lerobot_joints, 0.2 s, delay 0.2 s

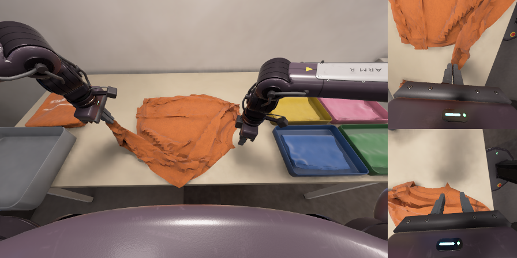R joints 114 46 -118 118 -73 9 85, 417 -203 129, 1 0 -100, -96 27 -1, 36. L joints 140 65 -136 118 -75 11 48, 451 305 211, 17 0 -99, -99 0 -17, 3. Torso joints 710. Base. Head 0 55. Camera 126 -14 614, 57 1 -82, 0 -100 -1
{"right_j1.pos": 113.8, "right_j2.pos": 46.4, "right_j3.pos": -118.4, "right_j4.pos": 118.4, "right_j5.pos": -73.4, "right_j6.pos": 8.6, "right_j7.pos": 84.8, "right_grip.pos": 33, "left_j1.pos": 140.5, "left_j2.pos": 64.7, "left_j3.pos": -135.5, "left_j4.pos": 117.6, "left_j5.pos": -75.1, "left_j6.pos": 11.0, "left_j7.pos": 47.6, "left_grip.pos": 3, "t1.pos": 710.2, "forward.pos": 0.0, "left.pos": 0.0, "turn_left.pos": 0.0, "pan.pos": 0.0, "tilt.pos": 55.0}

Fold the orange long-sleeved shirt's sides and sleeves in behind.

{"right_j1.pos": 113.0, "right_j2.pos": 42.5, "right_j3.pos": -119.6, "right_j4.pos": 120.2, "right_j5.pos": -70.1, "right_j6.pos": 6.9, "right_j7.pos": 75.3, "right_grip.pos": 33, "left_j1.pos": 140.4, "left_j2.pos": 64.6, "left_j3.pos": -135.5, "left_j4.pos": 117.6, "left_j5.pos": -75.1, "left_j6.pos": 11.0, "left_j7.pos": 47.7, "left_grip.pos": 5, "t1.pos": 710.5, "forward.pos": 0.1, "left.pos": 0.1, "turn_left.pos": 0.0, "pan.pos": 0.0, "tilt.pos": 55.0}
